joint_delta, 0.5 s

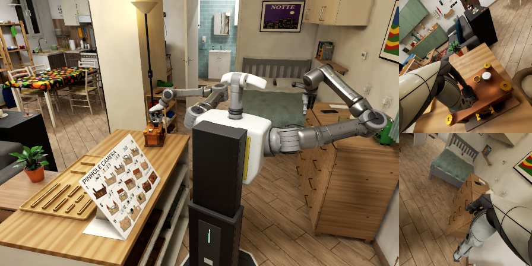R joints 75 71 -31 112 -102 101 -128, 546 -238 327, 0 0 -100, 100 0 0, 104, tips 9 -10 133, 25 112 135, 7 113 135, -11 113 131. L joints 96 20 112 106 -105 -48 18, 315 676 143, 1 -1 -100, 50 -87 2, 16, tips 15 -29 134, 17 -74 135, 7 -48 68, -11 -47 60. Torso joints 704. Base. Camera -930 -368 808, 79 44 -42, 49 -87 0

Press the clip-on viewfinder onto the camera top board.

R501499500500500501500500 L489498511499513507500485t501485497i501514497m500500500r500500500 B500500500
